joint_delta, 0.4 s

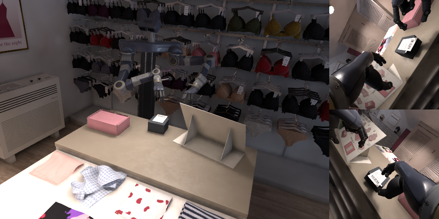R joints 11 56 -76 106 -1 -99 75, 505 14 165, 36 2 -93, 93 -9 36, 44, tips 15 19 124, 24 77 126, 6 78 125, -10 40 65, -21 39 59. L joints 56 95 -106 87 -44 21 114, 604 184 172, 43 -13 -89, -45 83 -33, 63, tips 15 -8 125, 24 -86 125, 6 -86 125, -10 -40 66, -21 -39 59. Torso joints 616. Base. Camera 2050 -348 820, -88 22 -41, 21 97 7

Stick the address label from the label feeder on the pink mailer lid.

R499408305412148514737498t499499500i501498500m500497500r500500501l500500500 L500500500500500500500499t500500500i500500500m500501500r500500500l500500500 B500500500
